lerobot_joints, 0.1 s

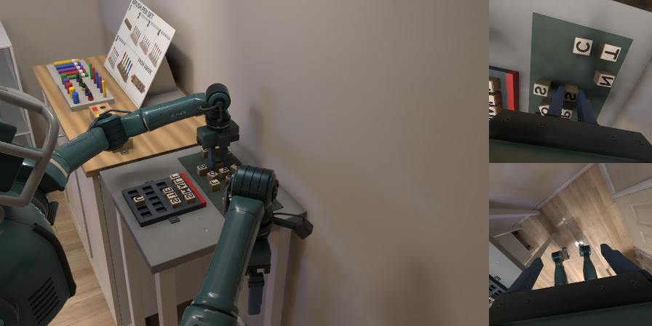R joints 101 18 -72 80 -83 113 -115, 478 -65 169, 0 0 -100, 0 -100 0, 110. L joints 68 64 -48 70 -107 107 -69, 484 519 25, 0 0 -100, 94 35 0, 23. Torso joints 299. Base. Camera 359 -667 837, 14 82 -56, 99 -14 3
{"right_j1.pos": 100.6, "right_j2.pos": 17.9, "right_j3.pos": -71.5, "right_j4.pos": 80.0, "right_j5.pos": -83.2, "right_j6.pos": 112.9, "right_j7.pos": -114.8, "right_grip.pos": 100, "left_j1.pos": 67.8, "left_j2.pos": 63.8, "left_j3.pos": -48.0, "left_j4.pos": 70.1, "left_j5.pos": -107.0, "left_j6.pos": 106.6, "left_j7.pos": -69.3, "left_grip.pos": 21, "t1.pos": 299.1, "forward.pos": 0.0, "left.pos": 0.0, "turn_left.pos": 0.0}

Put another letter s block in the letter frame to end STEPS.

{"right_j1.pos": 100.6, "right_j2.pos": 17.9, "right_j3.pos": -71.5, "right_j4.pos": 80.0, "right_j5.pos": -83.2, "right_j6.pos": 112.9, "right_j7.pos": -114.8, "right_grip.pos": 100, "left_j1.pos": 67.9, "left_j2.pos": 63.8, "left_j3.pos": -48.0, "left_j4.pos": 70.1, "left_j5.pos": -107.0, "left_j6.pos": 106.7, "left_j7.pos": -69.1, "left_grip.pos": 13, "t1.pos": 299.1, "forward.pos": -0.1, "left.pos": 0.0, "turn_left.pos": 0.0}
